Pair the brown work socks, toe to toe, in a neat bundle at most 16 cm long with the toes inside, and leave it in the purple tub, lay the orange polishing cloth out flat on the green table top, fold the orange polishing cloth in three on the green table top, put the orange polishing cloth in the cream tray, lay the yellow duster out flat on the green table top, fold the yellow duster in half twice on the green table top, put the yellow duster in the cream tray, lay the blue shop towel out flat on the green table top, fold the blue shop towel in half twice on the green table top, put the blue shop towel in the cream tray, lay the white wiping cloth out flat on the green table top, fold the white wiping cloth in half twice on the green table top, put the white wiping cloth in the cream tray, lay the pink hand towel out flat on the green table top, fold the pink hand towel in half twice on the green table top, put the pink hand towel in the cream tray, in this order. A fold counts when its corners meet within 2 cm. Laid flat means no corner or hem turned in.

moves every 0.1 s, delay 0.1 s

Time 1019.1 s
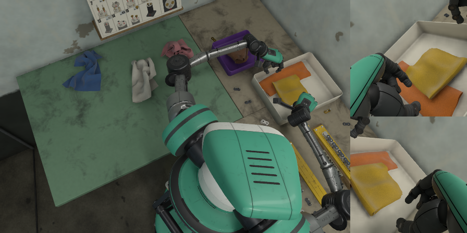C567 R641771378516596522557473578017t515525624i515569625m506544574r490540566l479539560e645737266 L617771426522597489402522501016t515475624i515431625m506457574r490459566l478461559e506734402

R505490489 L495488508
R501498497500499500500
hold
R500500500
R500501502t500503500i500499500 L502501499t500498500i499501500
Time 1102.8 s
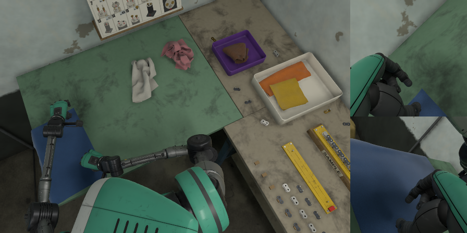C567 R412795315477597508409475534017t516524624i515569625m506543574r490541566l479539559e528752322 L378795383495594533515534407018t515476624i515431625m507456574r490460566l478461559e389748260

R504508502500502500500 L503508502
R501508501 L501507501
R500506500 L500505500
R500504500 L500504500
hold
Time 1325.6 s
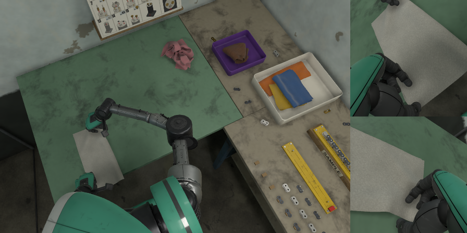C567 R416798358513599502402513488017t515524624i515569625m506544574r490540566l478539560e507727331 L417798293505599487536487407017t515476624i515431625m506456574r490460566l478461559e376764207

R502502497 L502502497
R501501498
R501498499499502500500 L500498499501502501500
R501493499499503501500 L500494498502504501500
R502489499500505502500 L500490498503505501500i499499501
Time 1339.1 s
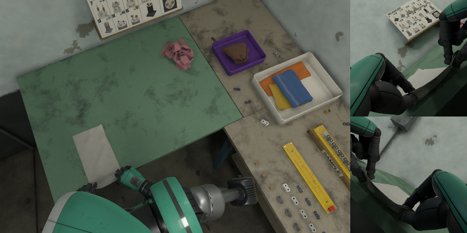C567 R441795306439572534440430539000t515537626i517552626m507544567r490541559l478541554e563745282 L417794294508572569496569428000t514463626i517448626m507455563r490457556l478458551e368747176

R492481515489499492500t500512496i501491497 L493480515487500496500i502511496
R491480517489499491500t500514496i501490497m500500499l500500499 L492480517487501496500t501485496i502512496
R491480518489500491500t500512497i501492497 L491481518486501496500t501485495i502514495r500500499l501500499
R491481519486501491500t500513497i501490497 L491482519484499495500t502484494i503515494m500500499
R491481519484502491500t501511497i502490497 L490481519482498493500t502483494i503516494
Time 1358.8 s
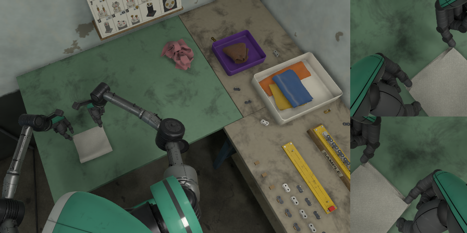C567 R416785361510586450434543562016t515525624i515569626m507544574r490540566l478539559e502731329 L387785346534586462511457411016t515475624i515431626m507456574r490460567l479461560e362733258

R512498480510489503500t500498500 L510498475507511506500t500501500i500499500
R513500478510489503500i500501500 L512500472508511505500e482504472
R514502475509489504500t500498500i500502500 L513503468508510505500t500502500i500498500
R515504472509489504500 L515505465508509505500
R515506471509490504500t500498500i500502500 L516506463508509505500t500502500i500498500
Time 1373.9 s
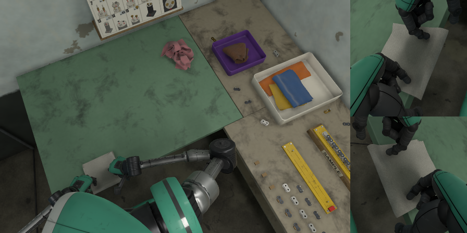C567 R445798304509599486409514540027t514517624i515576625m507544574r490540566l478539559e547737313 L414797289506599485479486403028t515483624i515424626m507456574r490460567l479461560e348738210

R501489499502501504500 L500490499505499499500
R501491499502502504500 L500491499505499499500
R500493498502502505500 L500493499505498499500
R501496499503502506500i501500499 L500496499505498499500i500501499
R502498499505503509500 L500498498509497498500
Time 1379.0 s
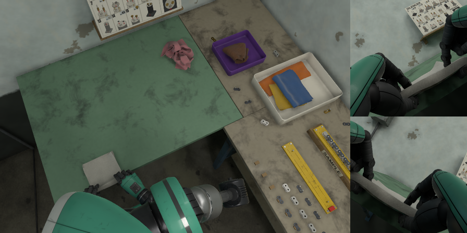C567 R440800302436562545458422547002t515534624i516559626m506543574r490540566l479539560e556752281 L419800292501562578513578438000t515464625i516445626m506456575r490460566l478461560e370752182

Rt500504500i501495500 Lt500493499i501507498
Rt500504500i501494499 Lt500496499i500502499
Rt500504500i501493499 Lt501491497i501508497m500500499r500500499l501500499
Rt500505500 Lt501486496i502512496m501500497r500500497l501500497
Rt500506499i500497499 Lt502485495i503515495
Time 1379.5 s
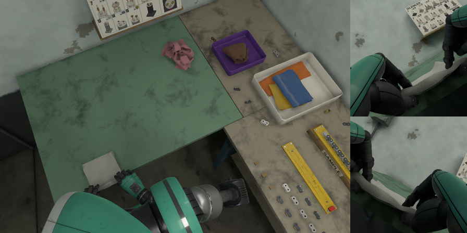C567 R440800302436562545458422547000t515537625i517554626m506543574r490540566l479539560e557752281 L419800292501562578513578438000t515463625i516446626m506456574r490460565l479461559e370752182

Rt500508499 Lm500500497r500500497l501500497
Rt500505498i500494498 Lm500500497r500500497l501500497
Rt501508497i502488496m500500498r500500498l500500499 Lm500500497r500500497
Rt501512496i503484495m500500497r500500497l501500497 Lm500500497r500500497l500500498
Rt502513495i503484494m500500497r500500497 Lm500500497r500500497l500500498
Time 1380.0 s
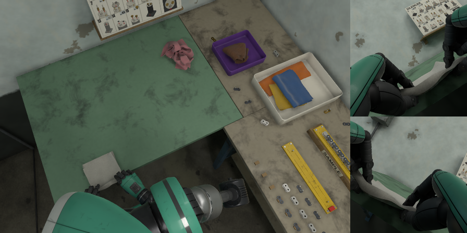C567 R440800302436562545458422547000t515539625i516555626m506543573r490540565l479539559e557752281 L419800292501562578513578438000t515463625i518446626m506456569r490460560l479461555e370752182

R500500500m500500497r500500497l501501497 Lm500500497l500500498
R500497501m500500497r500500497 L499496502498500499500m500500497r500499498l500499498
R499493501499501499500t501513496m500500497r500500497l500500498 L499492503495499499500m500500497
R498490503498501498500m500500497r500500497l500500498 L498489504494499499500m500499498l500499499
R498488505498501498500i502485495m500500497l500500498 L498487505494499499500m500499498r499499499l500499499
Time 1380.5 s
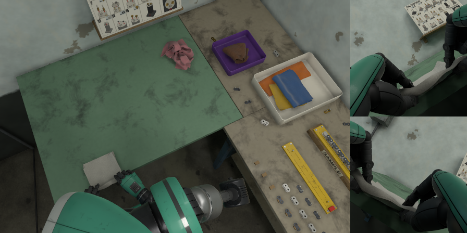C567 R440798303437563545458423548000t515540624i517554626m506543568r490540560l479540555e557751281 L419798292501565576514575435000t515463625i518447626m506456564r491459557l479460552e370751181

R497487506498501498500m500500497r500501497l500501498 L498486506495499498500
R496486507498501498500m500500497l500501498 L497485508494499498500r500499499l500499499
R495484508497501498500m500501498l500501498 L495484509492499498500r500498499
R495482510497502497500m500501498r500501499 L493483512490499498500
R493481513497502496500m500501499l500501499 L492481514489499498500
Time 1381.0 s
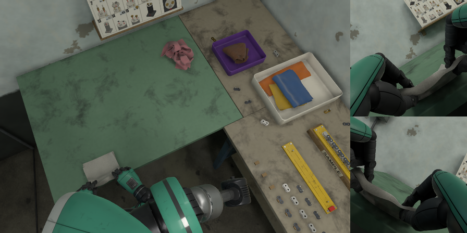C567 R438792306440567543455427552000t516539625i517554626m506544564r490541557l478541552e558750282 L417791296502574568518566427000t515463625i518447626m506455563r490457556l478458551e368750181

R492480515497502496500r500502499 L492480516489499498500
R492480516497502496500 L492479517489499498500
R492480516497502496500r499501499 L492479518489499497500e485500526
R491480517498503495500 L491479518488499498500
R490480518498504495500 L491480519488498498500
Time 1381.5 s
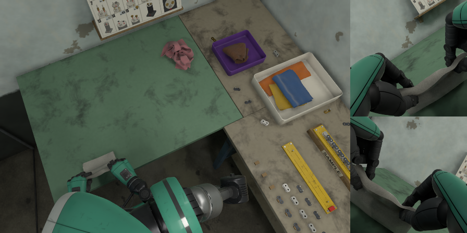C567 R434782314447573542452433557000t516540625i517554626m506545563r490543556l478542551e556751286 L413781304505585553521551417000t515463625i518447626m506455563r490457556l478458551e362750192

R490480519498504495500 L491480520489498499500
R490480520498504495500 L491480520489498499500
R489479520498504495500e482506518 L490479521489498499500
R489480520498503495500 L490479521489498498500
R489480520498503496500 L490479522490498499500
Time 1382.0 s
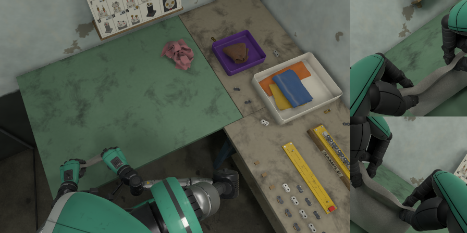C567 R429772323456579542451439562000t516540625i517554626m506545563r490543556l478542551e547754293 L408772313505593535525533409000t515463625i518447626m506455563r490457556l478458551e360753209

R489479520499503496500 L490479522492498500500
R489478520499503497500 L490479522493498500500
R489479520499503497500 L490479521493498500500
R489480521499503497500 L490480522493498500500
R490480521500503497500 L490481521494498500500
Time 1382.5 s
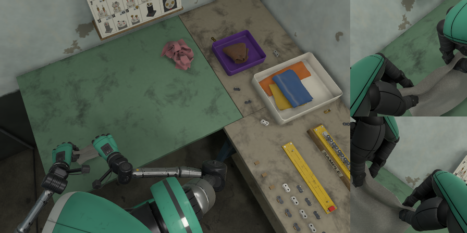C567 R424762333463583542450444566000t516540625i517554626m506545563r490543556l478542551e536756300 L403762323505597522529520406000t515463625i518447626m506455563r490457556l478458551e361752227

R491480519500503498500 L490481520496498500500
R491481517500503499500 L491481518
R491482517501502499500 L491482517499499500500
R492483517501502499500e484495514 L491483517
R492484517501502499500 L491483517
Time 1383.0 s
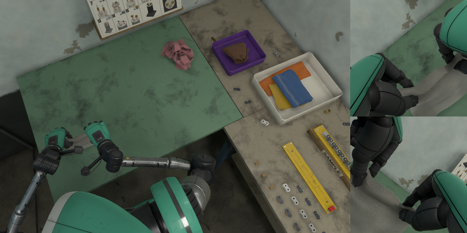C567 R419753343468584544451445568000t516539625i517554626m506545563r490543556l478542551e526756307 L398753333505598517531514406000t515463625i518447626m506455563r490457556l478458551e362748239

R492484516501502499500 L492483517500499501500
R492484516501502499500 L492484516499499501500
R494485514 L493485514
R496490509 L496490508
R499496503500501500500 L498495503
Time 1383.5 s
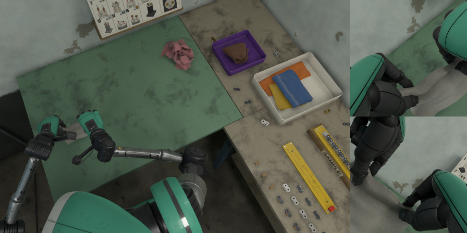C567 R415746351470584546453446569000t516539625i517554626m506545563r490543556l478542551e519754312 L394745341504599516532514406000t515463625i518447626m506455563r490457556l478458551e363744247

hold
hold
hold
hold
hold
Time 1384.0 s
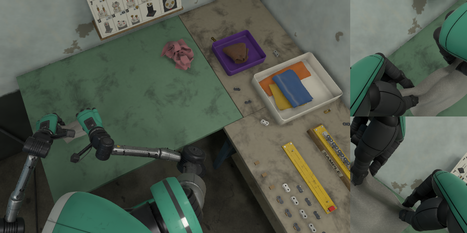C567 R415745351471584546453446570000t516539625i518554626m506545563r490543556l478542551e519754311 L394745341504599516532514406000t515463625i518447626m506455563r490457556l478458551e363744247

hold
R500499500
hold
hold
hold
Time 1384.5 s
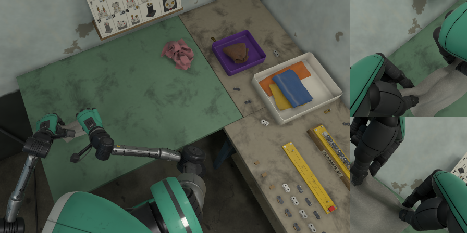C567 R415745351471584546453446570000t516539625i518554626m506545563r490543556l478542551e518754311 L394745341504599516532514406000t515463625i518447626m506455563r490457556l478458551e363744247

hold
hold
hold
hold
hold
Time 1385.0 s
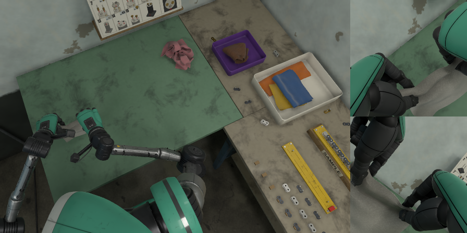C567 R415745351471584546453446570000t516539625i518554626m506545563r490543556l478542551e518754311 L394745341504599516532514406000t515463625i518447626m506455563r490457556l478458551e363744247

hold
hold
hold
hold
hold
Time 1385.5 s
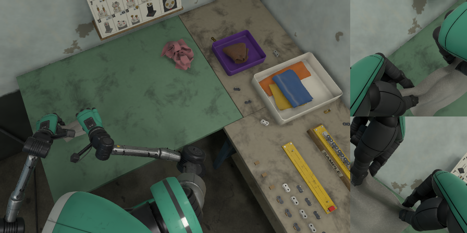C567 R415745351471584546453446570000t516539625i518554626m506545563r490543556l478542551e518754311 L394745341504599516532514406000t515463625i518447626m506455563r490457556l478458551e363744247

hold
B501499498
B503497492
B506495484
B509492475
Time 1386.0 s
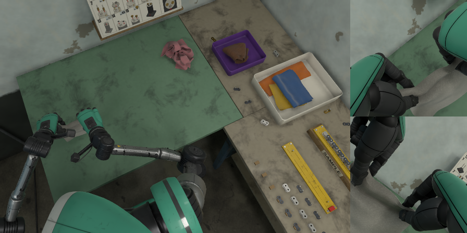C567 R417745352472584547454445570000t516539625i518554626m506545563r490543556l478542551e521754312 L395744343504599516530514406000t515463625i518447626m506455563r490457556l478458551e363744251

B512489468
B514485460
B516483453
B519480445
B521478439
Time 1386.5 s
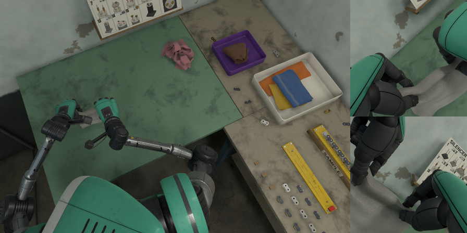C567 R436745366478584550464446576000t516539625i518554626m506545563r490543556l478542551e535754312 L414745360506599515518514403000t515463625i518447626m506455563r490457556l478458551e371744275

B523476433
B525474428
B527472423
B528470419
B529469415
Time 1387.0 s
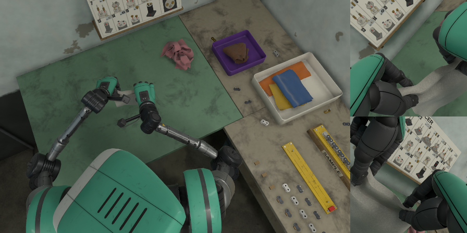C567 R477745385491584554483446582000t516539625i518554626m506545563r490543556l478542551e560754308 L454745384510599513493514401000t515463625i518447626m506455563r490457556l478458551e392744313

B530467412
B530467411
B530466410
B530466409
B531466409
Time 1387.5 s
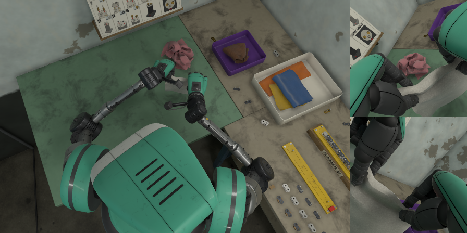C567 R533745394508584554509446583000t516539625i518554626m506545563r490543556l478542551e589754294 L510745400513599509463514408000t515463625i518447626m506455563r490457556l478458551e430744351

B530467411
B530468413
B529469415
B528470418
B526471422
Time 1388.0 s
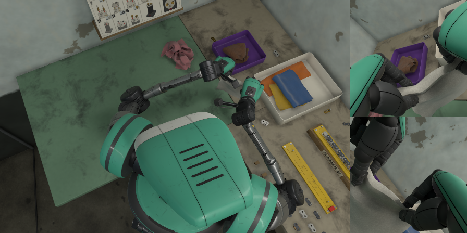C567 R588745385523584549534446577000t516539625i518554626m506545563r490543556l478542551e611754274 L568745398515599505437514423000t515463625i518447626m506455563r490457556l478458551e476744375

B525473427
B523476432
B521478439
B519480445
B518483452
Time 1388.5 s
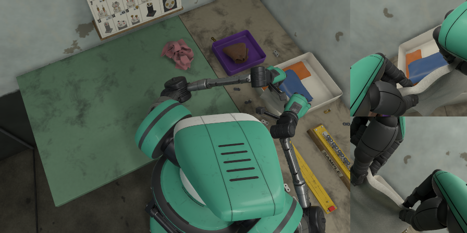C567 R627745366534584542551446566000t516539625i518554626m506545563r490543556l478542551e623754254 L611745383516599501421514441000t515463625i518447626m506455563r490457556l478458551e515744384

Lt501486495 B515486458
B512488466
B509490474
B506494483
B503497491
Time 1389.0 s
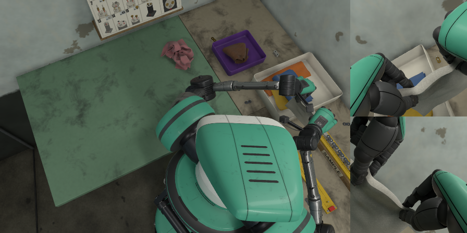C567 R646745353539584538559446559000t516539625i518554626m506545563r490543556l478542551e627754243 L632745372516599499414514451000t515463625i518447626m506455563r490457556l478458551e534744384

hold
hold
hold
hold
hold
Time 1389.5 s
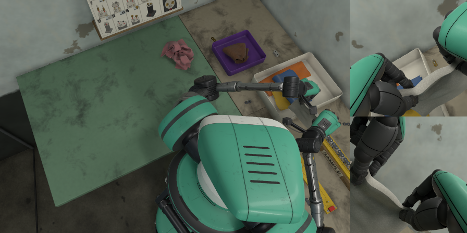C567 R647745352540584537560446559000t516539625i518554626m506545563r490543556l478542551e627754243 L633745371516599499413514452000t515463625i518447626m506455563r490457556l478458551e535744384

hold
hold
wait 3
R501500502 L501500502
R504500512500501499500 L505499512500501499500
R508499523501502499500 L509499523501502499500
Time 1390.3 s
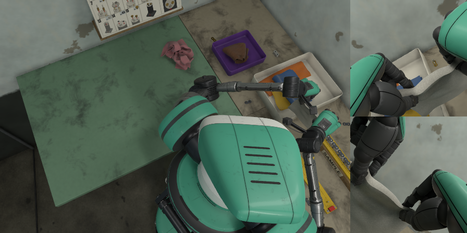C567 R647745352540584537560446559000t516539625i518554626m506545563r490543556l478542551e627754245 L634745371516599499413514452000t515463625i518447626m506455563r490457556l478458551e535744385

R510499529501503498500 L512499531501502498500
R510499530501503498500 L513500532501503498500
R510499530502502498500 L513499532501503498500
R510499530502502498500 L512499530501503498500
R511499529502503498500 L512498530501502497500
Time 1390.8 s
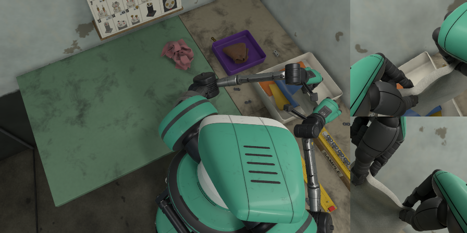C567 R652745367544582537561443555000t515539625i517554626m506545563r490543556l478542551e626753259 L640744386519598500412517456000t515463625i518447626m506455563r490457556l478458551e535741387

R511498529e499491527 L513499531501502497500
R511499530501502498500 L513499531501502498500
R511499530502503498500 L512499531501502498500
R511499530502503498500 L512498530501503498500
R510498529502503498500 L512499531501503497500
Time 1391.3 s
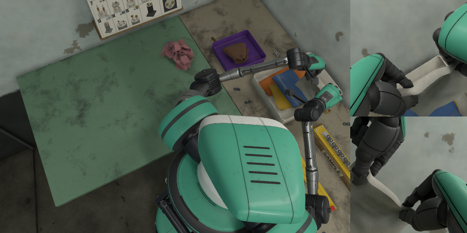C567 R658745382548580536562440551000t515539625i518554626m506545563r490543556l478542551e624748273 L646744402522598500411520460000t515463625i518447626m506455563r490457556l478458551e537737389

R510499529 L513498531501502497500
R511499529502502499500 L512499531501502498500
R512498530502503498500 L512498531501502498500
R511499530502503498500e499477527 L512499531501502498500
R510499530502502498500e503470526 L512499530501502497500
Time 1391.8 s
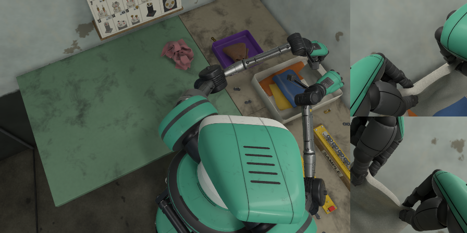C567 R663744397552578536562437547000t515539625i518554626m506545563r490543556l478542551e621740286 L653744418525597500410523464000t515462625i518447626m506455563r490457556l478458551e543732389

R511498530502502498500e502465526 L513499530502503497500
R511498530502503499500e496463529 L513499530
R510498527501503499500e490464529 L512499529501502498500
R507498517 L507499519
R503498507501500499500
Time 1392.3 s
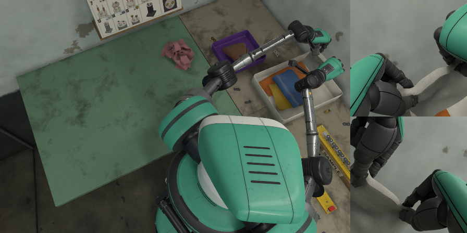C567 R668744412555576535563435543000t515539625i517554626m506545563r490543556l478542551e618724300 L659743433528596500409527469000t515462625i518447626m506455563r490457556l478458551e551723388

hold
L500499499501500500500
Rt501514495
L500500500
hold
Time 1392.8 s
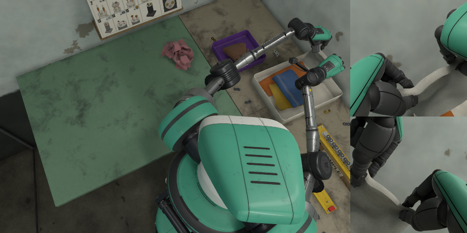C567 R669744413556575536562434542000t515539625i517554626m506545563r490543556l478542551e618724300 L659743433529596501409527469000t515462625i518447626m506455563r490457556l478458551e551723388

hold
hold
R500500499
R500500499
hold
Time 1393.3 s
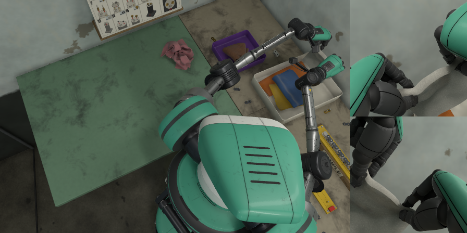C567 R669744413556575536562434542000t515539625i517554626m506545563r490543556l478542551e618724299 L659743433529596501409527469000t515462625i518447626m506455563r490457556l478458551e551723388

hold
hold
R500500499 L500500500
R500506500e497510501 L500505500e501507499
R500515500e494525502 L500514500e503519499
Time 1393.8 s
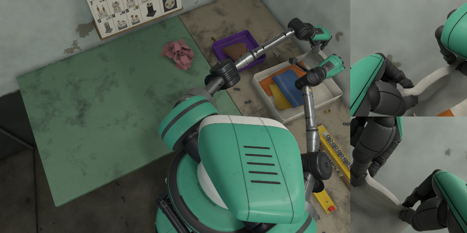C567 R669744412556575536562434542000t515539625i517554626m506545563r490543556l478542551e618725299 L659743434529596501409527469000t515462625i518447626m506455563r490457556l478458551e551723388

R500525500499500501500e492538503 L500525500e504530499
R501529501e492541503 L501530502e504534499
R501527501e494539502 L501527501e503533500
R500523500e496536502 L500523500e503531501
R500518499e497534502 L499518499500500500500e502529502
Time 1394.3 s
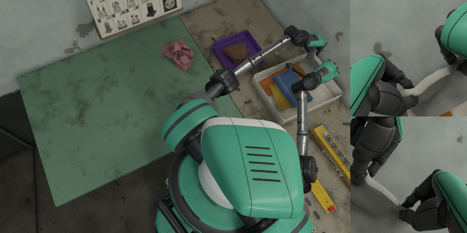C567 R669757413555576535563435543000t515539625i517554626m506545563r490543556l478542551e614744301 L659756434528596500409527469000t515462625i518447626m506455563r490457556l478458551e552740388

R499518499e496534502 L499518499e502529502
R499515500e495535503 L499516500e503529503
R499510500501501499500e493532504 L500509500e503526503
R500501499 L500501500
Re495506501
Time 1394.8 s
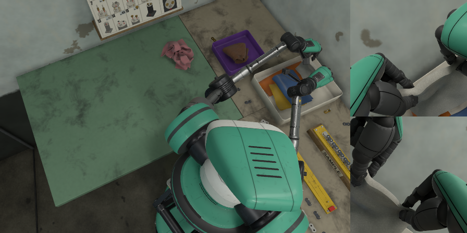C567 R669765413555576535563435542000t515539625i517554626m506545563r490543556l478542551e612760302 L659764434529596500409527469000t515462625i518447626m506455563r490457556l478458551e554752389

L499496499
hold
R500501500
hold
hold
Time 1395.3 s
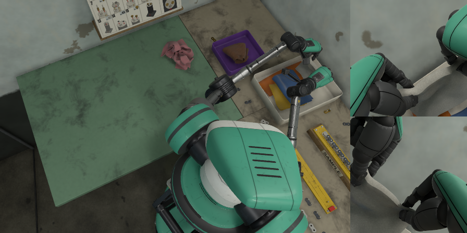C567 R669764412556575535562434542000t515539625i518554626m506545563r490543556l478542551e611759302 L659763434529596500409527469000t515462625i518447626m506455563r490457556l478458551e554752389

hold
hold
hold
hold
hold
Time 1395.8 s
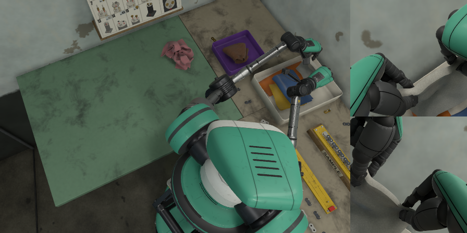C567 R669764413556575535562434542000t515539625i518554626m506545563r490543556l478542551e611759302 L659763434528596500409527469000t515462625i518447626m506455563r490457556l478458551e554752389

hold
hold
hold
hold
hold
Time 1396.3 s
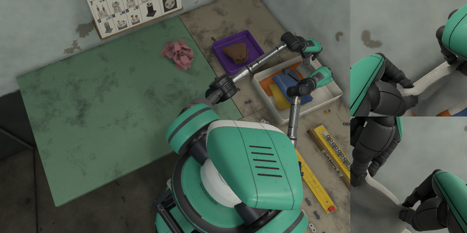C567 R669764413556575535562434542000t515539625i518554626m506545563r490543556l478542551e611759302 L659763434528596500409527469000t515462625i518447626m506455563r490457556l478458551e554752389

hold
hold
hold
hold
hold
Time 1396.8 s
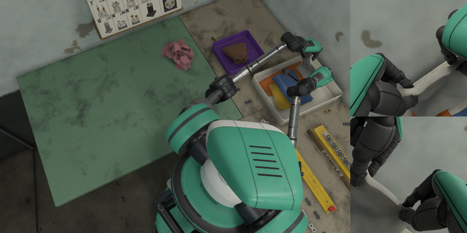C567 R669764413556575535562434542000t515539625i518554626m506545563r490543556l478542551e611759302 L659763434528596500409527469000t515462625i518447626m506455563r490457556l478458551e554752389

hold
hold
hold
hold
hold
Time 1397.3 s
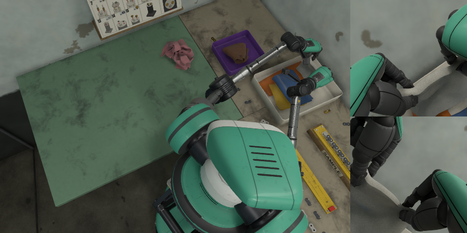C567 R669764413556575535562434542000t515539625i518554626m506545563r490543556l478542551e611759302 L659763434528596500409527469000t515462625i518447626m506455563r490457556l478458551e554752389

R506500503e506493502 L505499503
R511500506500499500500 L511500506
R515500507e511482505 L515500507
R513500507 L514501506501500499500
R512499505 L511499505
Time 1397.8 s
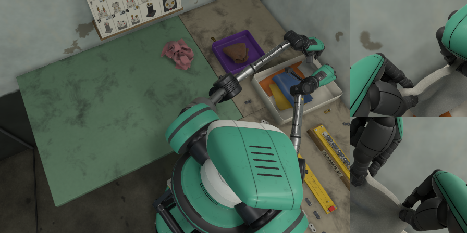C567 R674764415555575536562434543000t515539625i517554626m506545563r490543556l478542551e615753304 L664763436529596500409527469000t515462625i518447626m506455563r490457556l478458551e559746388

R508500504e505488505 L508501505
R506499503 L506499504
R505500502 L504501503
R503502501e504494501 L503502501
R501503500 L501504500
